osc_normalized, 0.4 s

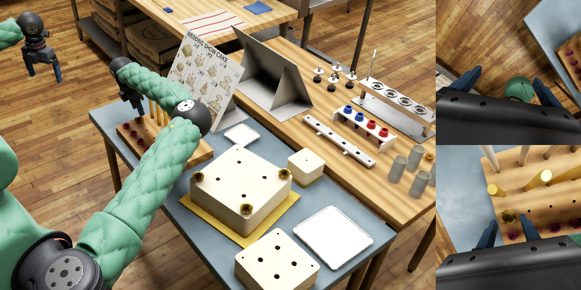R 831 295 112, 19 -8 -98, -35 -94 1, 49. L 641 568 269, 0 0 -100, 26 -97 0, 110. Base. Camera -151 -743 1151, 63 41 -66, 56 -83 1

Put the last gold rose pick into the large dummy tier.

[0.008, 0.012, -0.064, 0.000, 0.000, 0.000, 0.10, 0.000, -0.006, 0.004, 0.000, 0.000, 0.000, -1.00, 0.000, 0.000, 0.000]
